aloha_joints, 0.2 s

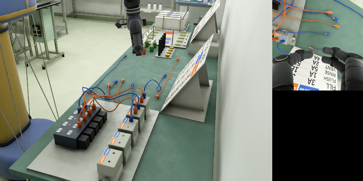R joints 100 31 -111 85 -68 5 37, 917 -187 216, 13 5 -99, -30 95 1, 24, tips 0 -24 159, 15 22 160, -15 22 160. Torso joints 851. Camera 1176 -1233 622, -22 84 -49, 97 26 2
[1.743, 0.539, -1.940, 1.475, -1.182, 0.090, 0.645, 0.16, 0.000, -0.024, 0.159, 0.015, 0.022, 0.160, -0.015, 0.022, 0.160, 0.851]

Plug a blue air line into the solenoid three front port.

[1.745, 0.395, -1.985, 1.312, -1.234, 0.207, 0.381, 0.16, 0.000, -0.024, 0.159, 0.015, 0.022, 0.160, -0.015, 0.022, 0.160, 0.851]
